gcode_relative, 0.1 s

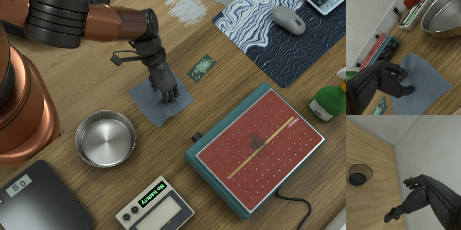R 536 15 993, 0 0 -100, 100 0 0, 81, tips 13 -10 103, 18 89 104, 3 90 105, -11 90 102. L 115 643 762, 2 -1 -100, -75 -66 -1, 28, tips 13 -18 104, 18 -58 106, 4 -59 105, -10 -59 102. Camera 558 632 1775, -35 4 -93, -4 100 6

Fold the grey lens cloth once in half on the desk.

T2 G91 G1 X-0.9 Y-1.3 Z0.0 A0.0 B0.0 C0.0 S19.0
T2 M100 (middle) 0.0 1.2 0.0
T2 M100 (ring) 0.0 1.2 0.0
